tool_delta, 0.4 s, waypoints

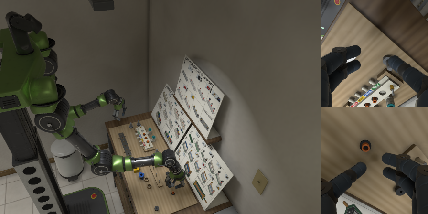R 120 1284 818, -13 99 4, -94 -13 31, 22, tips 0 -20 146, 12 19 146, -12 19 147. L -243 1229 1333, 1 100 0, 54 0 84, 39, tips 0 29 146, 12 -27 146, -12 -27 146. Base. Camera 1353, 2 65 76, 100 -4 0

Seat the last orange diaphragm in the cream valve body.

R518482514501500501499t500500500i500501500m500500500 L501500500500500500501t500500500i500500500m500500500 B500500500
